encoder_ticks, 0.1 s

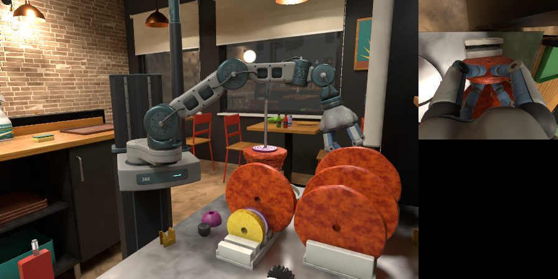R joints -18 -56 50 50 24 61 57, 464 580 158, 27 21 -94, 96 -14 24, 20, tips 0 -19 156, 20 0 156, 0 20 157, -21 0 156. Torso joints 564. Base. Camera 1122 -96 382, -93 31 -19, 32 95 -3
1848,1415,2614,2619,2321,2748,2695,20,0,-19,156,20,0,156,0,20,157,-21,0,156,564,0,0,2048

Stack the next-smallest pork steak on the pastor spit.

1830,1428,2560,2624,2356,2784,2664,5,0,8,138,-20,0,125,0,-22,124,22,0,124,565,0,0,2048
